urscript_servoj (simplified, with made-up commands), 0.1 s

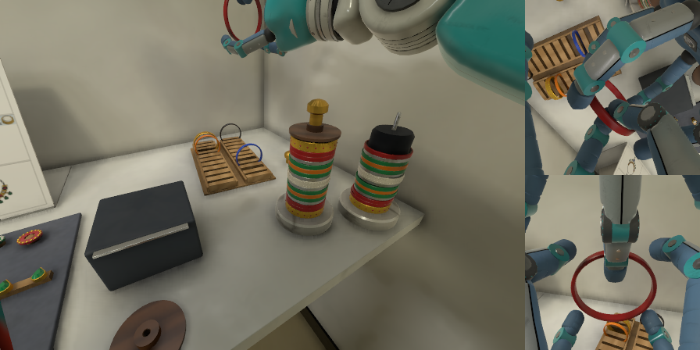R joints 61 -4 -48 77 62 -19 120, 443 279 1108, 21 98 4, 70 -12 -71, 78, tips 0 -45 123, 46 0 124, 0 46 123, -46 0 123. L joints 96 71 -68 100 -71 101 -46, 446 283 1132, 0 0 -100, -16 -99 0, 0, tips 0 5 123, 79 0 120, 0 -3 123, -83 0 119. Torso joints 449. Base. Head 34 31. Camera 151 51 1064, 70 48 -52, 56 -83 0
right: servoj([1.0701, -0.0672, -0.8319, 1.3526, 1.0894, -0.3273, 2.0987])
right: rq_move(97)
right: set_thumb([0.000, -0.045, 0.123])
right: set_index([0.046, 0.000, 0.124])
right: set_middle([0.000, 0.046, 0.123])
right: set_ring([-0.046, 0.000, 0.123])
left: servoj([1.6737, 1.2313, -1.1954, 1.7499, -1.2382, 1.7589, -0.8088])
left: rq_move(255)
left: set_thumb([0.000, 0.005, 0.123])
left: set_index([0.079, 0.000, 0.120])
left: set_middle([0.000, -0.003, 0.123])
left: set_ring([-0.083, 0.000, 0.119])
set_torso([0.449])
set_base([0.000, 0.000, 0.0000])
set_head([0.5987, 0.5495])

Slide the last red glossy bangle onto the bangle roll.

right: servoj([1.0695, -0.0671, -0.8317, 1.3535, 1.0888, -0.3280, 2.0991])
right: rq_move(144)
right: set_thumb([0.000, -0.033, 0.123])
right: set_index([0.034, 0.000, 0.123])
right: set_middle([0.000, 0.034, 0.123])
right: set_ring([-0.034, 0.000, 0.123])
left: set_thumb([0.000, -0.001, 0.120])
left: set_middle([0.000, 0.006, 0.118])
left: set_ring([-0.087, 0.000, 0.116])
set_base([0.000, 0.000, 0.0004])
